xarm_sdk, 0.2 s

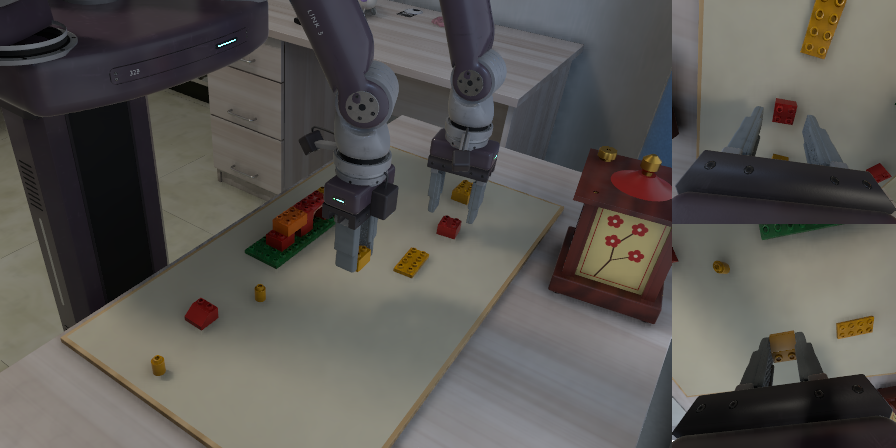R 457 -15 95, 1 0 -100, -4 100 0, 31. L 488 228 58, 0 0 -100, -99 -16 0, 54. Base. Camera 791 -567 583, -46 69 -57, 81 58 5
right.set_servo_cartesian([457.3, -15.1, 94.6, 180.0, 0.3, -177.6])
right.set_gripper_position(280)
left.set_servo_cartesian([488.3, 228.3, 57.9, -180.0, 0.0, -80.8])
left.set_gripper_position(488)
base.move(0.0, 0.0, 0.0)

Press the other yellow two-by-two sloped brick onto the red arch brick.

right.set_servo_cartesian([443.0, -5.0, 96.8, 179.6, -0.1, -185.6])
right.set_gripper_position(0)
left.set_servo_cartesian([488.3, 228.1, 58.0, -179.9, 0.0, -80.8])
